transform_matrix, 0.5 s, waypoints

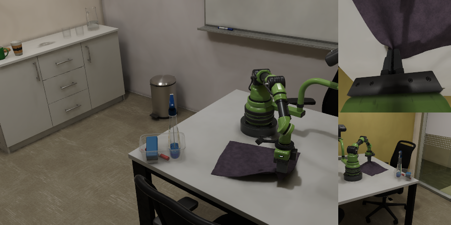R 314 287 66, 0 0 -100, -96 -27 0, 3. Camera 1471 820 960, -64 -62 -46, -67 74 -6
matrix: 0.269 -0.963 0.003 0.314 -0.963 -0.269 -0.001 0.287 0.001 -0.003 -1.000 0.066; gripper: 0.003

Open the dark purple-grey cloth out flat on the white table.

matrix: 0.223 -0.975 0.004 0.319 -0.975 -0.223 -0.001 0.292 0.002 -0.004 -1.000 0.066
